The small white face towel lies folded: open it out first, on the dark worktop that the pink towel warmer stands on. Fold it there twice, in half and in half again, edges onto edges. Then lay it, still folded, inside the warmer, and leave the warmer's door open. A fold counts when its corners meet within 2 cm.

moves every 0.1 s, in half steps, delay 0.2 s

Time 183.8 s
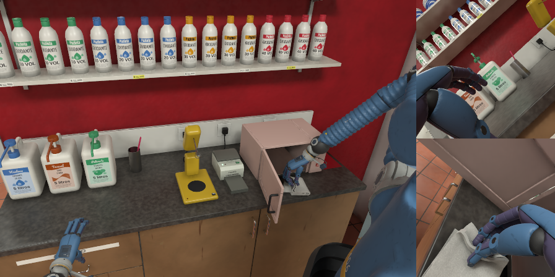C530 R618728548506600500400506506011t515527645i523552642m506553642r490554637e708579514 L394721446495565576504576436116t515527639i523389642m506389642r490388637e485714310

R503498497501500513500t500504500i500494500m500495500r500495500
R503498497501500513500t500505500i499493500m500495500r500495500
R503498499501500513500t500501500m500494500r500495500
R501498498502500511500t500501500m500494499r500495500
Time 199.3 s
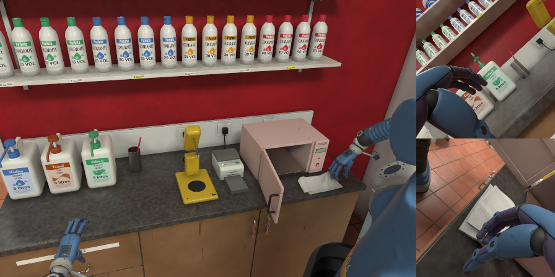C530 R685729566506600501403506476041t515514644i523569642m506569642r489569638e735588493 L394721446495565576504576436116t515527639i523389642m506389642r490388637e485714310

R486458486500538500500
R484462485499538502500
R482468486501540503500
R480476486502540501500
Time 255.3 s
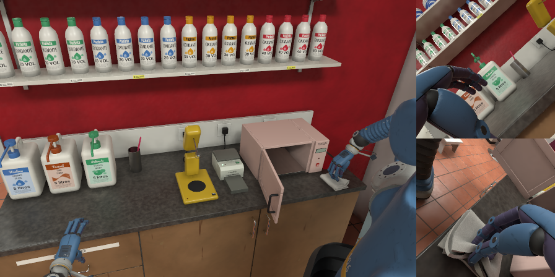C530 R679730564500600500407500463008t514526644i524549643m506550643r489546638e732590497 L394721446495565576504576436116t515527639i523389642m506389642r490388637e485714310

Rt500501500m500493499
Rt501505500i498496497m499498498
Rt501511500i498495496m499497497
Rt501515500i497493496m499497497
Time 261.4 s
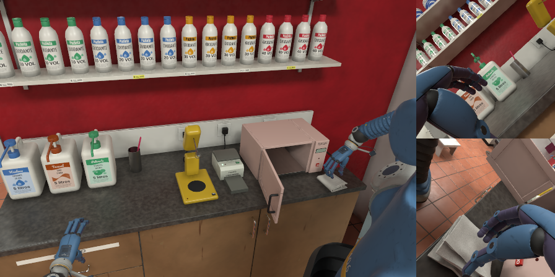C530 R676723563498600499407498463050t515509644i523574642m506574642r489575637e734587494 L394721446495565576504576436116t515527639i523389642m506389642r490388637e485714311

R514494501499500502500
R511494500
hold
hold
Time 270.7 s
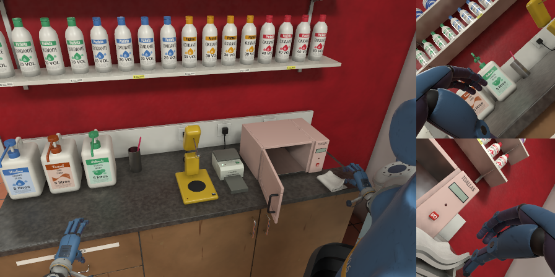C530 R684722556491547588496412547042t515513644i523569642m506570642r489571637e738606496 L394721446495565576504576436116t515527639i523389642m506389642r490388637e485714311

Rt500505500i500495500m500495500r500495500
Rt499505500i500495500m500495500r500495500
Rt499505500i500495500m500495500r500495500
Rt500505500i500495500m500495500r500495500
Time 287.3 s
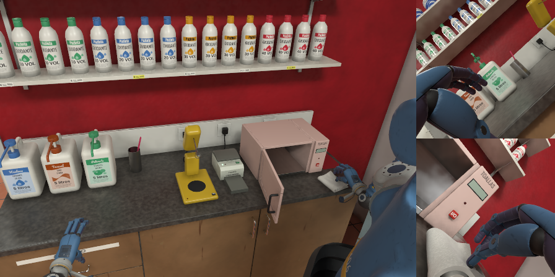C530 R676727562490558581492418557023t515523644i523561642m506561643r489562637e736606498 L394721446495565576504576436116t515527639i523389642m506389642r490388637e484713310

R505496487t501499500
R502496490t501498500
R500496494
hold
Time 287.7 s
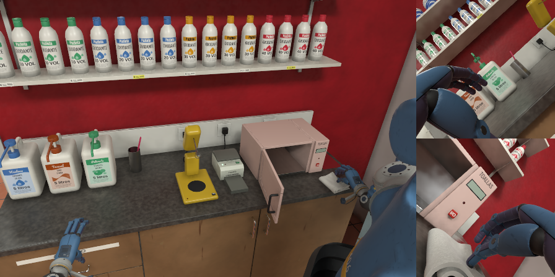C530 R677727560490558581492418557023t515523645i523561642m506561643r489562637e737606497 L394721445495565576504576436116t515527639i523389642m506389642r490388637e485713310

hold
R502496494t499498499
R502496490
R503496486
R505496483t499497500
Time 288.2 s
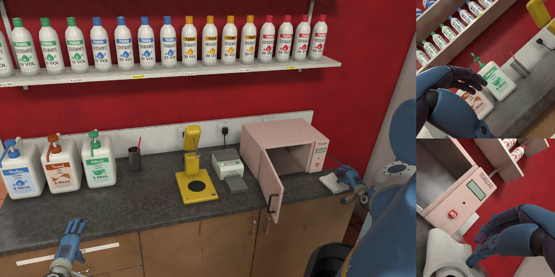C530 R677727559490558581492418557023t515523644i523561642m506561643r489562637e737606497 L394721446495565576504576436116t515527639i523389642m506389642r490388637e485713310

R505498481
R506498479
R506496479
R505496481
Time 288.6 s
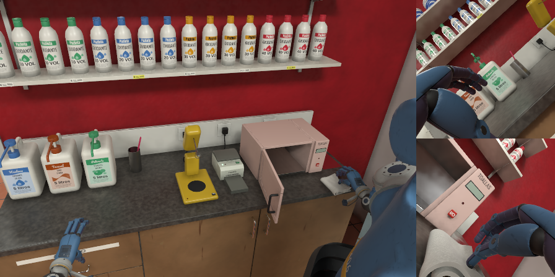C530 R678727556490558581492418557024t515522644i523561642m506561643r489562637e737605497 L394721446495565576504576436116t515527639i523389642m506389642r490388637e485713310

R503496486
R502498490
hold
R501496496
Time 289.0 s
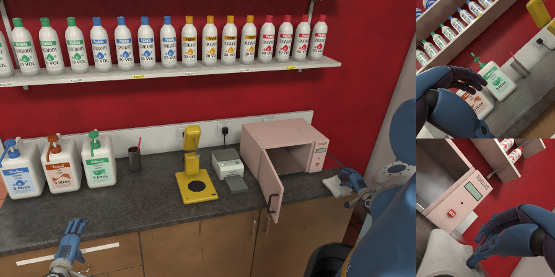C530 R679727553490558581492418557024t514522645i523561642m506561643r489562637e737605497 L394721446495565576504576436116t515527639i523389642m506389642r490388637e485713310

Rt500498499
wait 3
R501492498t501496499i500501500m500501499r500501500
R501486498t501492499i500505500m500505499r500505500
R501478496t500487499i500508500m500508500r500508500
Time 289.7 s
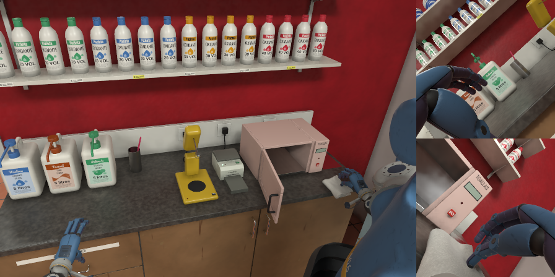C530 R679727553490558581492418557023t515523644i523561642m506561643r489562637e737605497 L394721446495565576504576436116t515527639i523389642m506389642r490388637e485713310

R500470494t500485499i500510500m500510500r500510500
R506468485502500501500t499487499i500511500m500511500r500511500
R512474475504500501500t500489499i500511500m500511500r500511500
R520484460506500502500m500508500
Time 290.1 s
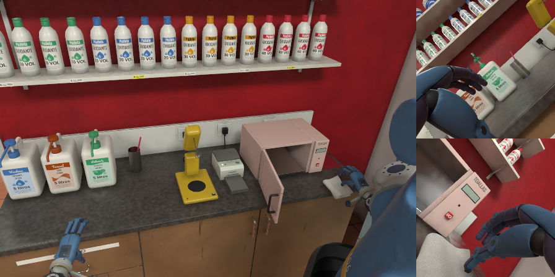C530 R679723552490558581492418557044t515511644i523570642m506570642r489571637e740601493 L394721446495565576504576436116t515527639i523389642m506389642r490388637e485713310

R522496449508500501500
R523508447508500501500t500499500
R521516450508498501500
R520526460
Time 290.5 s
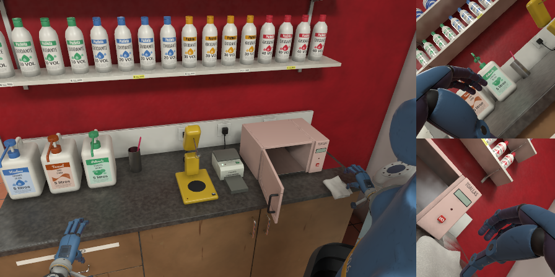C530 R683721544489554583493416554062t515503643i524579642m506580642r489580637e740602493 L394721445495565576504576436116t515527639i523389642m506389642r490388637e485713310

R514536469
R512538475
R509538478500502500500e458542552
R507528481e450532558
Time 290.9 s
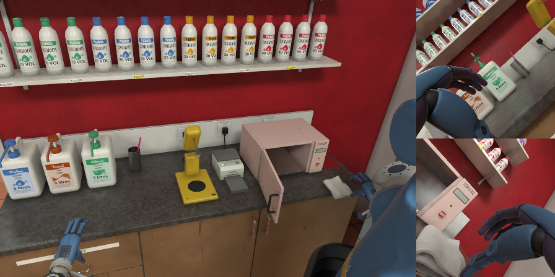C530 R687727537488552585493414551062t515503643i524579642m506580642r489580637e736609499 L394721446495565576504576436116t515527639i523389642m506389642r490388637e485713310

R503520486e459526544
Re479514522
hold
R501496496 L501496496
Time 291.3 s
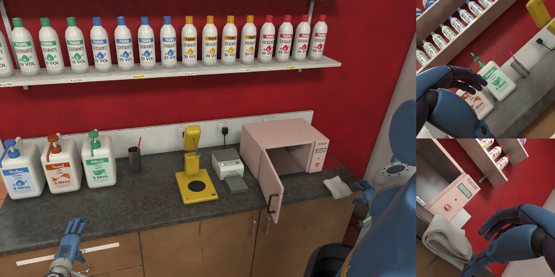C530 R688733534489552585493414551062t515503643i523579642m506580642r489580637e728614507 L393721446495565576504576436116t515527639i523389642m506389642r490388637e484713310

hold
hold
Rt501506501i499506501m500506501r501506501 L501498498
Rt501511502i498506500
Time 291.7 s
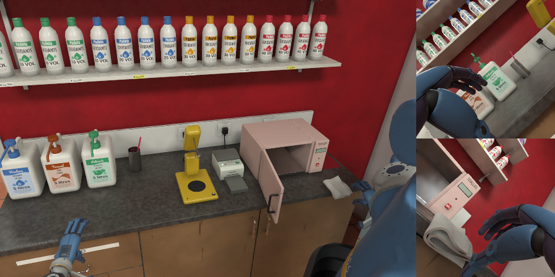C530 R688733533489552585493414551062t515503643i523579642m506580642r489580637e728614507 L394721446495565576504576436116t515527639i523389642m506389642r490388637e484713310

Rt501512502i498506500m500506501r501506500
R501496498t501512502i499506500m500506501r500506500
Rt502513501i500506500m500506500r500506500
Rt502513501i500506500m500506501r500506500
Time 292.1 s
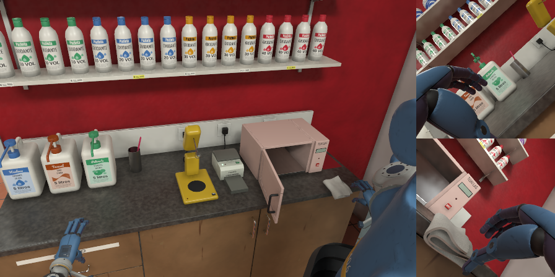C530 R688733534489552585493414551057t516515646i521587642m506587643r490588638e728614507 L394721446495565576504576436116t515527639i523389642m506389642r490388637e485713310

Rt502513500i500506500m500506500r500506500
Rt502512500i500506500m500506500r500506500
Rt501511499i501506499m500506500r500506500
Rt501510499i501506499m500506500r500506500
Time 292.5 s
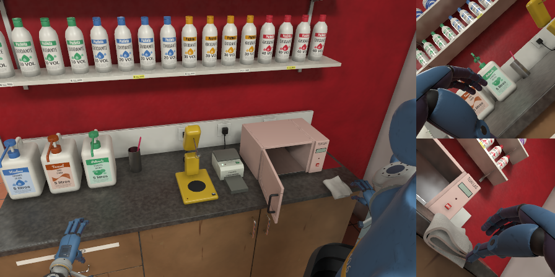C530 R688733534489552585493414551049t519531646i522595643m506595644r490596638e728614507 L394721446495565576504576436116t515527639i523389642m506389642r490388637e485713310

Rt501509499i501506499m500506500r499506500
Rt501509499i500503500m500506500r499506499
Rt501508499i500502500m500506500r500506499
Rt502512497i500501500m500505499r500506499
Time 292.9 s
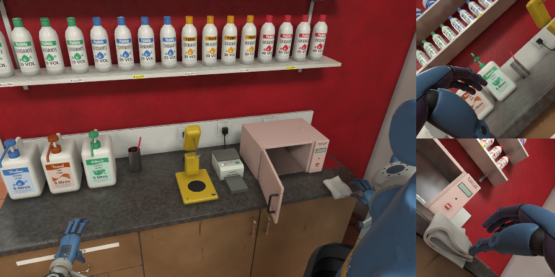C530 R688733534489552585493414551044t520543645i523602642m506603644r490603638e728614507 L394721446495565576504576436116t515527639i523389642m506389642r490388637e485713310

Rt502512497i500502500m500504499
Rt502512497m500504499r500503500
Rt502512496m500504499r500502500
Rt502512495i500501500r500502500
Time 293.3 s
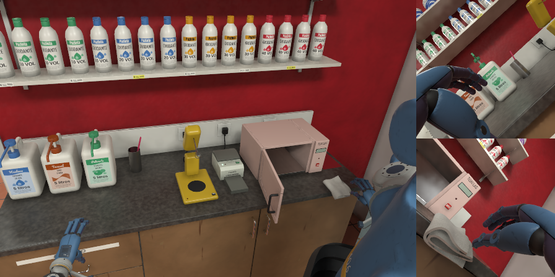C530 R688733534489552585493414551035t522555642i523603642m506608643r490609637e728614507 L394721446495565576504576436116t515527639i523389642m506389642r490388637e485713310

Rt502512495r500502500
Rt502512495
Rt502512494i500501500
Rt502511494
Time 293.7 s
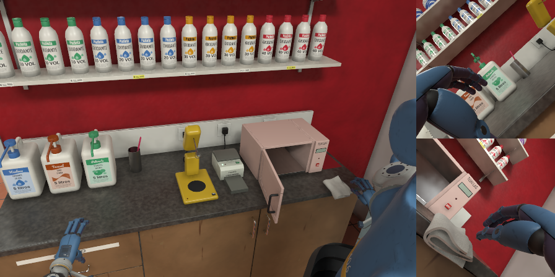C530 R688733534489552585493414551021t525572636i523604642m506611642r490612637e728614507 L394721446495565576504576436116t515527639i523389642m506389642r490388637e485713310

Rt502511493
Rt502511493i500501500
Rt501509494
hold
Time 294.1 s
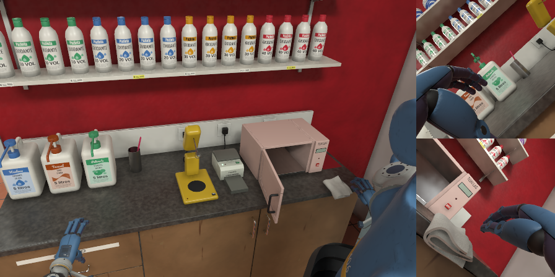C530 R688733534489552585493414551009t527584630i523605642m506611642r490612637e728614507 L394721446495565576504576436116t515527639i523389642m506389642r490388637e485713310

Rt498491506i500505499m499506499r499506499
Rt498489507i500506499r498506499
Rt498489507i500506499m499506499r498506499
Rt498489507i500506499m499506499r498506498
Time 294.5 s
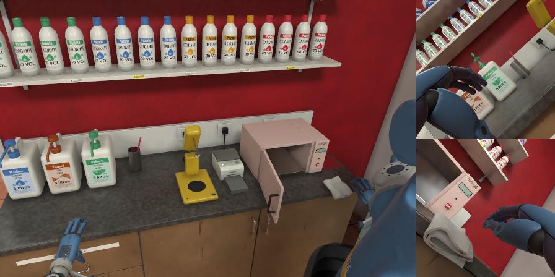C530 R688733534489552585493414551014t526584630i523609641m506616641r489616637e728614507 L394721446495565576504576436116t515527639i523389642m506389642r490388637e485713310

Rt499492504i501506498m500506498r499506498
Rt499491504i501506498m500506498r499506498
Rt499489504i501506498m500506498r500506498
Rt499495502i500506498r500506498
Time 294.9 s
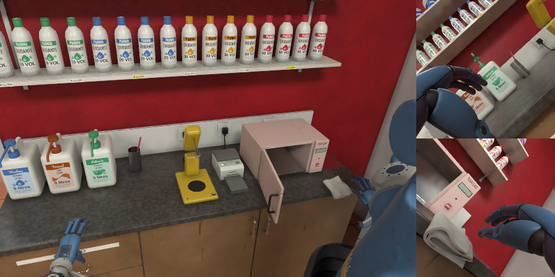C530 R688733534489552585493414551033t524572636i523617639m505623639r487623635e728614507 L394721446495565576504576436116t515527639i523389642m506389642r490388637e485713310

Rt499496502i500506498r500505498
Rt499496502i500506498m500502500r500504498
Ri501506498r500503499
Rt500497501i501505497
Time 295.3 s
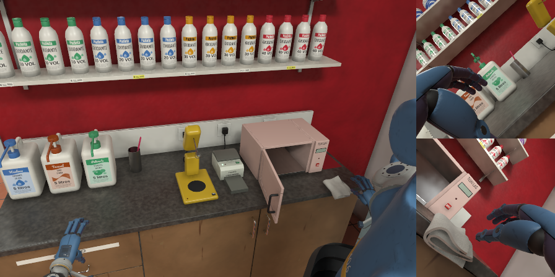C530 R688733534489552585493414551046t523565639i524624637m505627638r487630632e728614507 L394721446495565576504576436116t515527639i523389642m506389642r490388637e485713310

Ri501505497m500502500
Rt500501499i500505497r500502500
R501500498500498500500t500501500i500505498
R500504500i500504498m500502500r500502499
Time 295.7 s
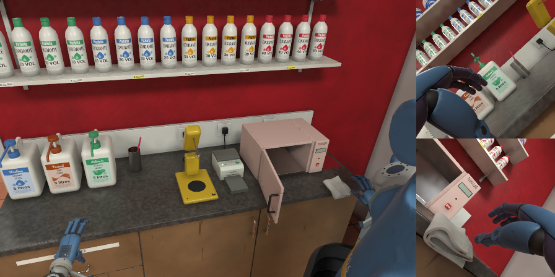C530 R688733534489552585493414551053t523563640i525631633m505630638r487632632e728614507 L394721446495565576504576436116t515527639i523389642m506389642r490388637e485713310

R500512500500496500500t500503499i500503498r500502499e479514522
R499522502500492500500t500499500i500503499r500502499e465522534
R497530503500490500500t500501500m500502500e457534539
R496534505498490499500t500501500i500501500r500501500e456536536
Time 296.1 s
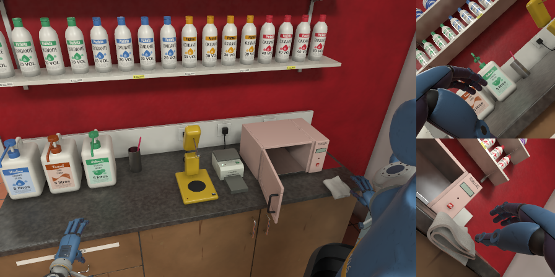C530 R688736534487552584492415551054t523565640i525635631m505632638r487635631e726615509 L394721446495565576504576436116t515527639i523389642m506389642r490388637e485713310

R496534505498490499500t500501500i500502499r500501500e454538536
R499532504498490499500t500501500i500503499m500502500r500501500e458536531
R499524502500492500500t500498501r500502500e466532526
R500516500500494500500m500502500e476522518
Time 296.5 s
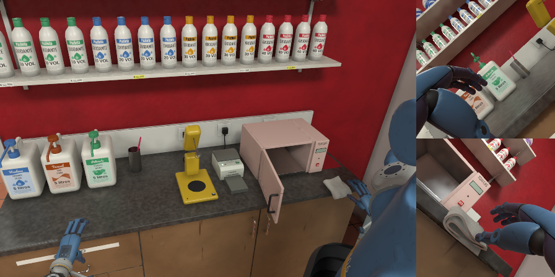C530 R687744536479553582487415551056t523565640i525639630m505634638r486637630e716623518 L394722446495565576504576436116t515527639i523389642m506389642r490388637e485713310

R500510500t500499500i500500499m500502500r499502499
Rt500499500i500501499r499503499
Rt500501500i500500499m500502500
Rt500501499m500502499
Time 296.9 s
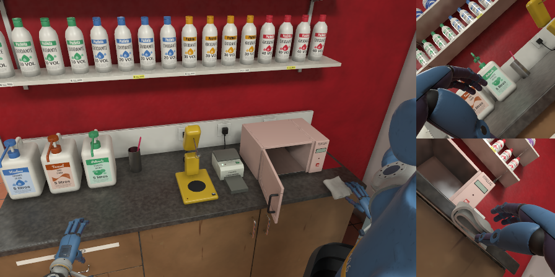C530 R686747536477553582486415551060t523564640i525640629m505637638r486639630e712626520 L394721446495565576504576436116t515527639i523389642m506389642r490388637e485713310

Rt500501500m500502500
Rt500501500m500502500
Rt500501500m500502500
Rm500502499
Rt500499500m500503499
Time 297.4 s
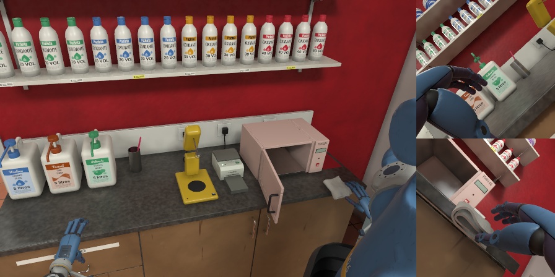C530 R686747536477553582486415551061t523564640i525640629m505640638r486641629e712626520 L394721446495565576504576436116t515527639i523389642m506389642r490388637e485713310

hold
Ri501505497m499506497r498505496
Rt500501500m499506497
Ri501505497m499506497r498505496
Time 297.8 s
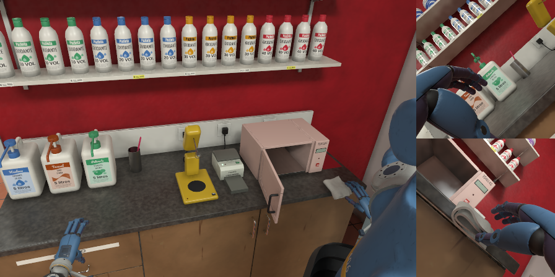C530 R686747536477553582486415551062t523564640i525640629m505643637r485641629e713626520 L394721446495565576504576436116t515527639i523389642m506389642r490388637e485713310

Ri500505496m500506496r499505496
Rt500499500i500505496m500505496r500505496
Ri500505496m500505496r500505496
Ri500505496
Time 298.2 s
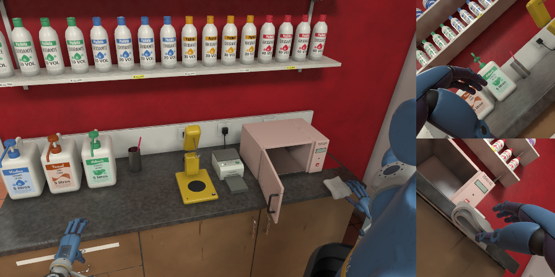C530 R686747536477553582486415551069t523565640i526647624m504651632r483648624e713626520 L394721446495565576504576436116t515527639i523389642m506389642r490388637e485713310

Rt500501500i501505496
Ri501504496m500501500r500501499
Ri501503497
Rt500499500i500502497m500501500
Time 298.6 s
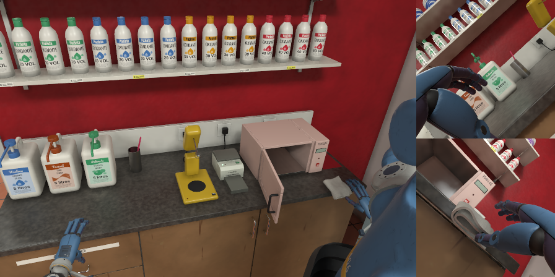C530 R686747536477553582486415551075t523564640i526654619m504655629r483652621e713626520 L394721446495565576504576436116t515527639i523389642m506389642r490388637e485713310

Ri500503496m500502499
Rt500499500
Rt500501500i500501499m500502499
R501500498498500499500m500502499
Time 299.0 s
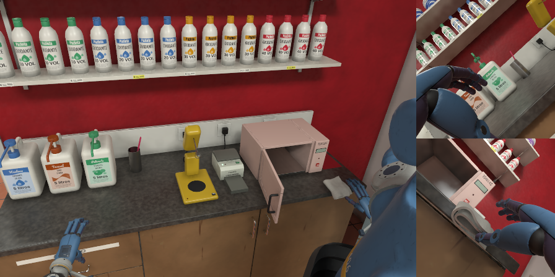C530 R687747536477553582486415551078t523564640i527657615m504657629r483653620e713626520 L394721446495565576504576436116t515527639i523389642m506389642r490388637e485713310

R501504498496500499500
R503510499494500498500t500499500m500502499
R502516501493500497500e487510510
R500516506m500502499
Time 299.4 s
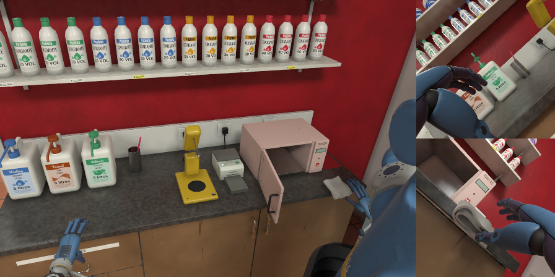C530 R687748536478555581485416553078t523565640i527657615m504659628r483653620e712626520 L394721446495565576504576436116t515527639i523389642m506389642r490388637e485713310

R499512513496500499500t500501500m500502499
R495506517m500502499
R495500519m500502499
R495498519502500501500t500499500m500502498
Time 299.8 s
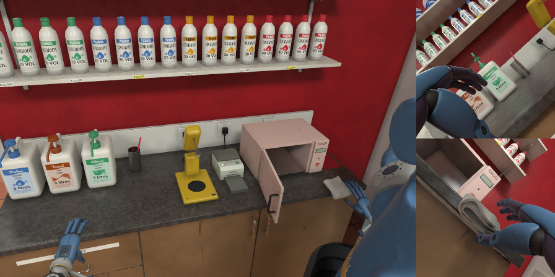C530 R687752538478558579484418556080t523564640i527657615m504662626r483653620e711627521 L394722446495565576504576436116t515527639i523389642m506389642r490388637e485713310

R495498519m500502498e489504506 Le500502504
R495498519502500501500m500502498
R495498519502500501500t500501500
R496496516
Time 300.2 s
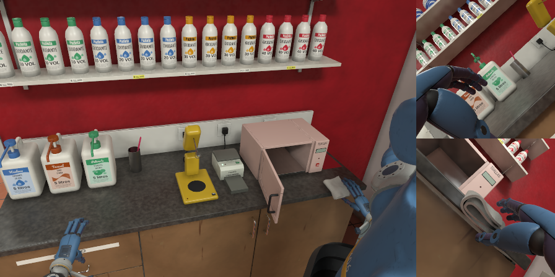C530 R685753543478557579484418555082t523564640i527657615m504664624r483653620e710627522 L394721446495565576504576436116t515527639i523389642m506389642r490388637e485713310

R497496507502500501500
R499496502t500499500
hold
hold
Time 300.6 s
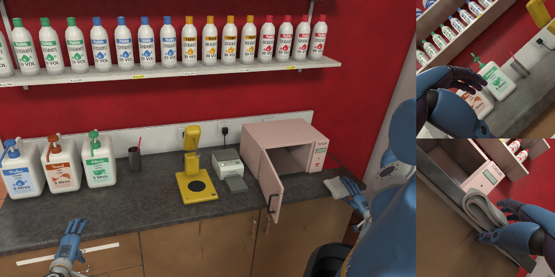C530 R684753546478556580485417554081t523565640i527657615m504665623r483653620e710627522 L394721446495565576504576436116t515527639i523389642m506389642r490388637e485713310

Rt500501500
hold
hold
Rt501500500
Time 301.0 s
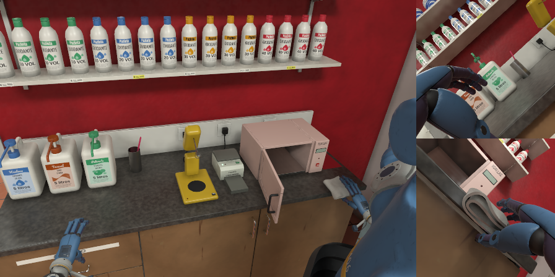C530 R684753546478556580485417554082t523564640i527657615m504665623r483653620e710627522 L394721446495565576504576436116t515527639i523389642m506389642r490388637e485713310

Rt500498501
R501494498
R501492498
R501490498t499498501
R501488498t500499500
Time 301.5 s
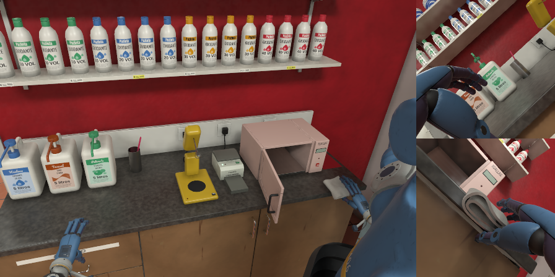C530 R684753546478556580485417554083t523563641i527657615m504665623r483653620e710626522 L394721446495565576504576436116t515527639i523389642m506389642r490388637e485713310

R501486496
R503488493t500498501
R502492490t500499501
R502492488t499500500
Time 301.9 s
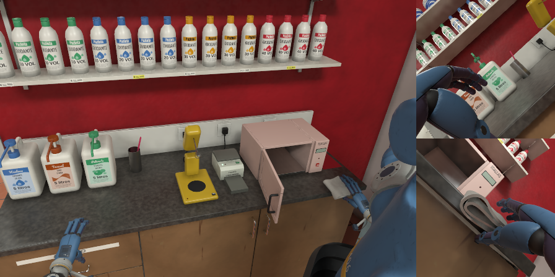C530 R684751546478556580485417554084t523562641i527657615m504665623r483653620e711625521 L394721446495565576504576436116t515527639i523389642m506389642r490388637e485713310

R502492488t500500499
R504490491t500499500
R504490491
R504488491t500497501
